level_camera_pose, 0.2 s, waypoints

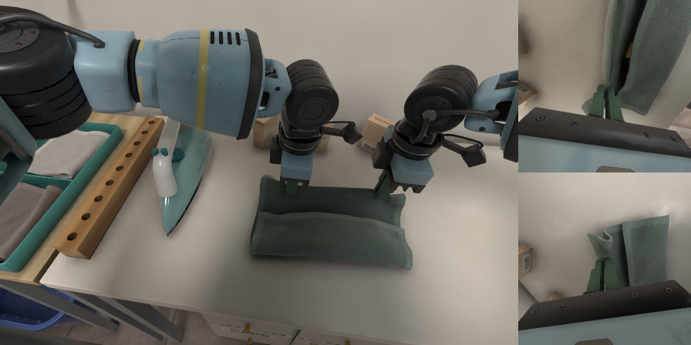R 241 395 299, 0 100 2, -15 2 -99, 4. L 64 392 310, 0 100 4, -15 4 -99, 5. Base. Head 9 49. Camera 1280, 0 75 66, 100 0 0
R560599325500600502485502401004 L516598327500600504485504401005 B500500500 E500500

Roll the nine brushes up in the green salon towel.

R560596322500600503485503401000 L516596325501600506485506401006 E501500
